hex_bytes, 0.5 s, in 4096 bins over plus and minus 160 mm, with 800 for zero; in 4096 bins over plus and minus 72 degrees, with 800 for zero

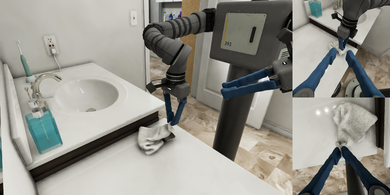R 90 389 534, -1 100 -2, -56 1 83, 2. L 231 224 450, -78 50 37, 42 0 91, 27. Camera 1301, -1 47 88, 100 3 0

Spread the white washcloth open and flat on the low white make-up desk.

91987D21C7F67F9AC4FFF80A800811800800800C73
